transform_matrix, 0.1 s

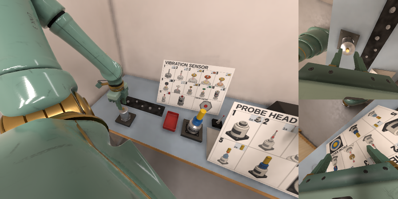R 548 -226 250, 0 0 -100, -5 100 0, 110. L 248 436 133, 0 0 -100, 87 49 0, 36. Base. Head 48 45. Camera 111 60 545, 47 53 -71, 74 -67 0
right matrix: -0.999 -0.053 -0.001 0.548 -0.053 0.999 0.000 -0.226 0.001 0.000 -1.000 0.250; gripper: 0.110
left matrix: -0.493 0.870 0.002 0.248 0.870 0.493 0.003 0.436 0.001 0.003 -1.000 0.133; gripper: 0.036
base: 0.000 0.000 0.000
head: 0.836 0.784

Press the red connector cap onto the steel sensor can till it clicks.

right matrix: -0.999 -0.053 0.000 0.547 -0.053 0.999 0.000 -0.226 0.000 0.000 -1.000 0.250
left matrix: -0.595 0.803 0.009 0.249 0.804 0.595 -0.003 0.446 -0.008 0.006 -1.000 0.133
